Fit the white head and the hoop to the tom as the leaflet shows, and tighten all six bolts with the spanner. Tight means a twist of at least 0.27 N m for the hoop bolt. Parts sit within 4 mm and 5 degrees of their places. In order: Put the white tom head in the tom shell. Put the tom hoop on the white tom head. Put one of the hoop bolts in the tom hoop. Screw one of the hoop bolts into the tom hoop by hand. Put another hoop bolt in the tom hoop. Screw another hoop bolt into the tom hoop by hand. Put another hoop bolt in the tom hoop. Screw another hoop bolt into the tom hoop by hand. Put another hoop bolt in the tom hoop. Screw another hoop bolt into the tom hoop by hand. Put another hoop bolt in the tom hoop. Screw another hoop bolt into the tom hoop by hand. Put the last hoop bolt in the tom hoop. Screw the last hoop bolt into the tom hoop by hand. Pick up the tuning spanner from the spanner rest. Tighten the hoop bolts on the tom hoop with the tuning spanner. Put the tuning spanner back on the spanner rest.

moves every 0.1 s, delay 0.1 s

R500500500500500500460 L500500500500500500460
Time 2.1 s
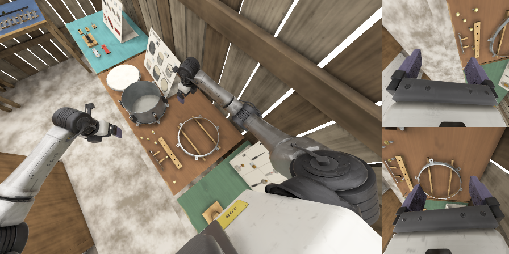C568 R496650357494600498562505578094e563633316 L409641296501600506599498515094e390589214 E463568

R498500495501497500460 L499500497501498499460
R495500487502491501460e509497503 L499501492502495498460
R490502476503485502500e515494506 L497502486503491497500
R487503467504479503460e517492507 L496502483504488495460
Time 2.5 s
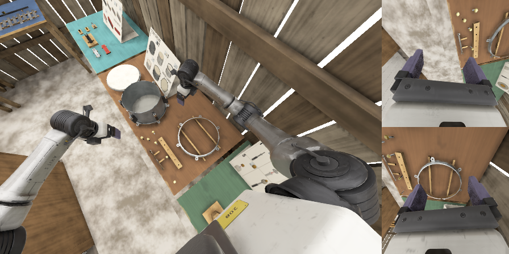C569 R494650353493600500555504583085e564632317 L408641293503600508598496520082e389590212 E463568

R482503456504472504460e517488510 L495502477505485493460
R479503448505467505460e511488510 L494503473506482492460
R476503443506464505463e500496503 L494504468506479491460
R473502440507463505500 L494504463507476489468
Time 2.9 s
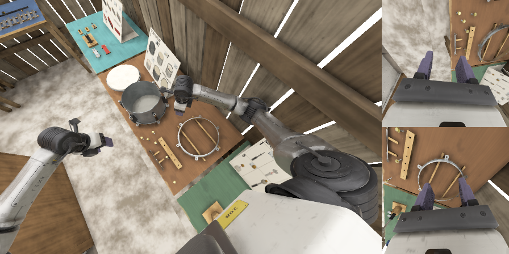C568 R487651334486599504515499599049e570628321 L406642283510598518589484542046e385592198 E463568

R471500439508463505500 L494503460508474487500
R471499441508464504500 L495504458507473486500
R469497442509466504500 L497504457507472484500
R467496443509467504500 L499504457507472483500
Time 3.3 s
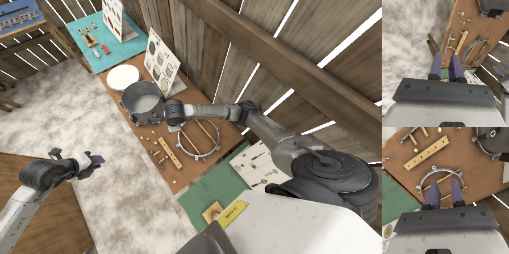C568 R474651308477597506462486591025e563630319 L404644266518592534561462570019e383594173 E463568

R467495443509468503500e459503492 L501504457507473482500
R466494444510468503500e455501490 L503504457507473481500
R465493444510469503500e452497488 L503503459506475481500
R464491446510471503500e450493487 L504503463505478482500
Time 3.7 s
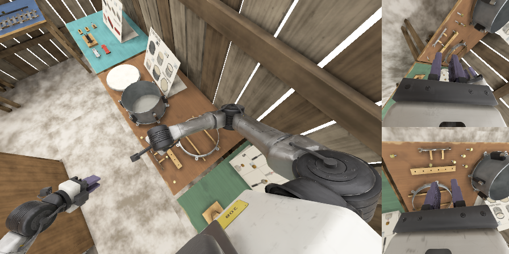C569 R460649284469595507425471559025e546630316 L405645247524582552516443581019e387588147 E463568

R464490447511472503500e449490485 L505503468505481484500
R465491448511473503500e450488482 L506504471504483485500
R469491453509476503500e457487482 L505503476503486487500
R474492462507480502500e465488485 L504502481503489489500
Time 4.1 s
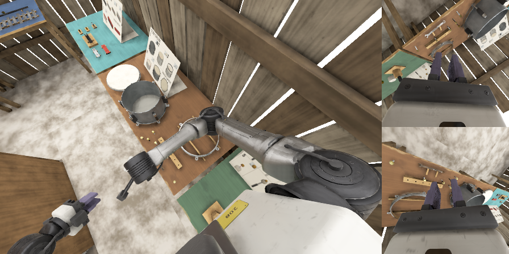C569 R444645261462592508410461519025e524626309 L407647234525572565479439576019e392579131 E463568

R481495473505485502500 L503502486502492492500
R486496481503489502500 L501501489501494495500
R492497489502494501500 L501500494501497497500
hold
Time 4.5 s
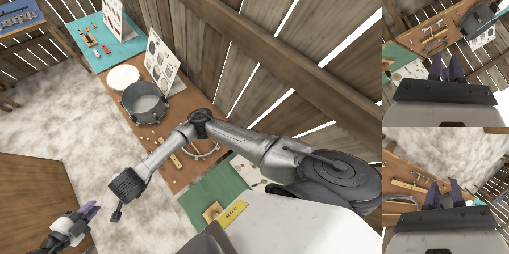C569 R436643250458590506409458497025e512622303 L408647228525567570464440571019e395573126 E463568

L500501500500500500500
hold
L500500500
B502500498
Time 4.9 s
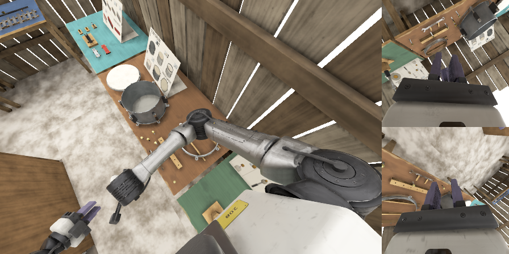C568 R436643249458590507409458496025e511621303 L408647228525567570463440571019e395573125 E463568

B506500493
B513500487
B520500480
B526501473
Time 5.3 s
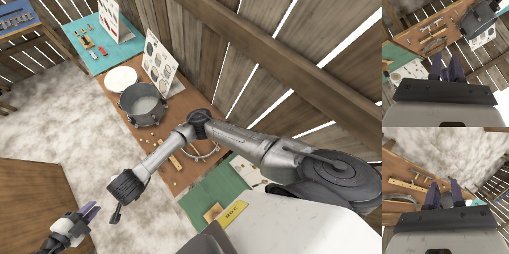C568 R433642249458590507409458498025e509621301 L405647228527567569465440572019e391573125 E463568

B532501467
B538502461
B544504456
B549506451
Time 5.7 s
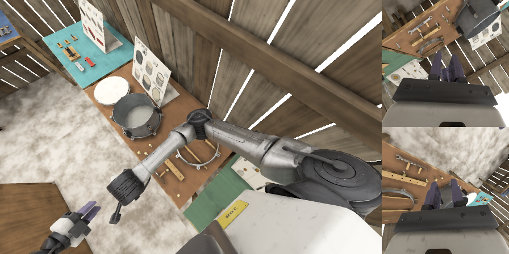C569 R432640252458590508409458499025e508618302 L403644232527567569465440572019e391570126 E463568

B554508447
B559511442
B562515439
B564519437
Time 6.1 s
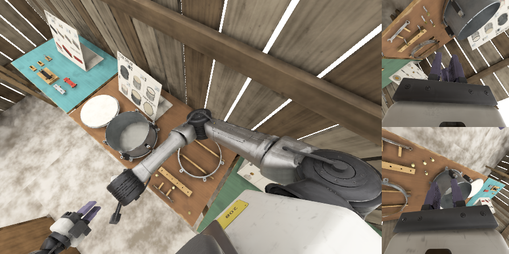C568 R432641252458590508409458499025e508620302 L403646232527567569465440572019e392572124 E463568

B566522435
B567526434
B566530433
B564533433
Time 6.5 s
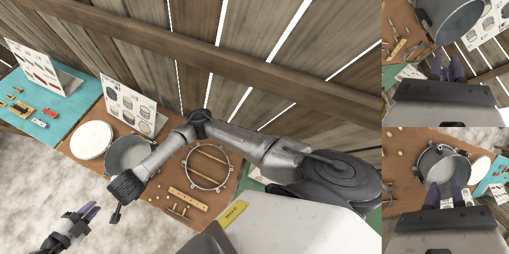C568 R428643252458590508409458500025e506622301 L399648232528567569466440572019e388574125 E463568

B561535433
B558537435
B553539438
B549540440
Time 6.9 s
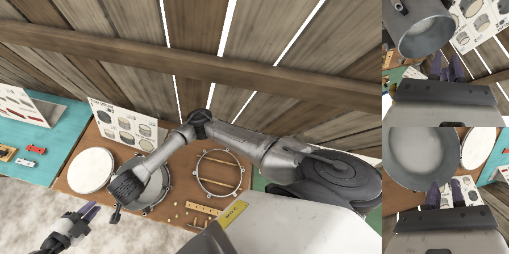C568 R434641250458590508409458499025e512620300 L405646230528567569466440572019e394572124 E463568

B544539443
B538537448
B533534453
B528531458
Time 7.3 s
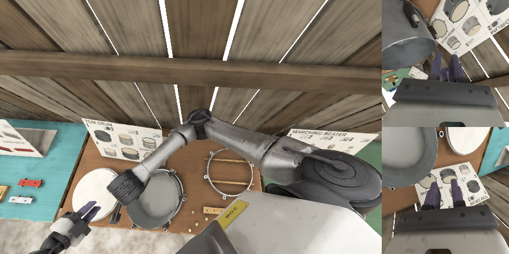C568 R432643253458590507409458498025e509621305 L404647233527567569465440572019e392573128 E463568

B523528463
B518524469
B514520475
B510514482
